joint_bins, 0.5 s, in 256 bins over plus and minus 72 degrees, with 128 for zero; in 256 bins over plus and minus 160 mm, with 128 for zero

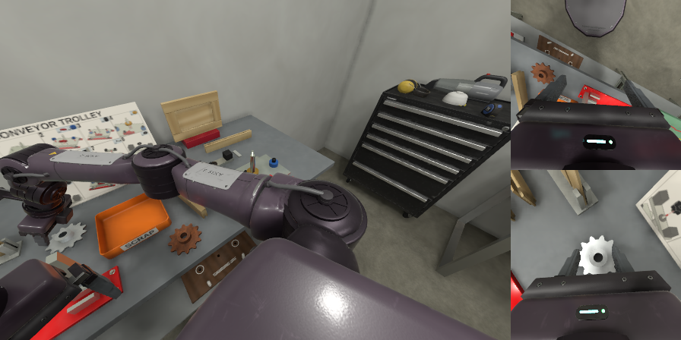R joints 86 1 -82 28 -60 -3 -103, 751 -15 52, 40 30 -86, 60 -80 0, 60. L joints 144 22 -103 124 -67 46 -165, 321 30 222, 0 0 -100, 0 100 0, 110. Torso joints 669. Camera 95 -74 537, 34 -65 -68, -89 -46 0

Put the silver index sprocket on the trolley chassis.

128 130 128 131 128 127 129 138 128 128 128 128 128 128 129 255 128
